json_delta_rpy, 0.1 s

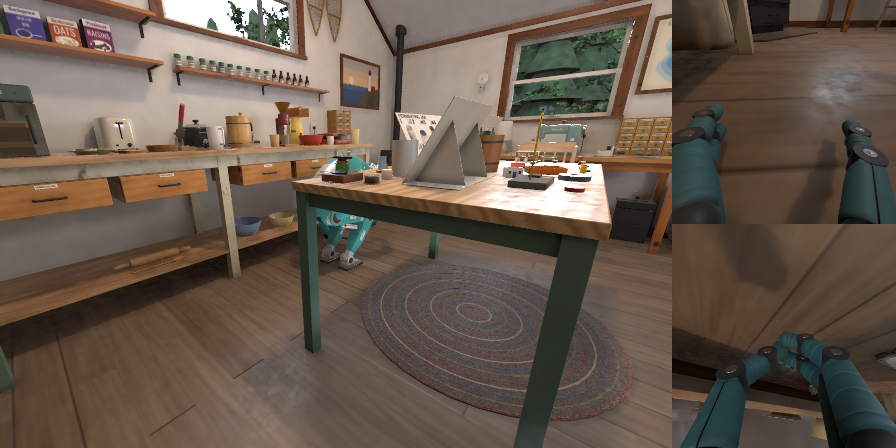R 538 80 169, -20 50 -84, -82 -56 -13, 0, tips 0 -4 144, 12 3 146, -12 3 146. L 389 280 46, 95 -4 -30, -6 -100 -5, 126, tips 0 75 146, 12 -74 147, -12 -74 147. Base. Camera -1516 -1336 936, 71 64 -29, 67 -74 -2

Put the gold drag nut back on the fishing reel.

{"left": {"position": {"x": 2.5, "y": 9.9, "z": -0.4}, "rotation": {"roll": 0.0, "pitch": 0.0, "yaw": 2.3}}}
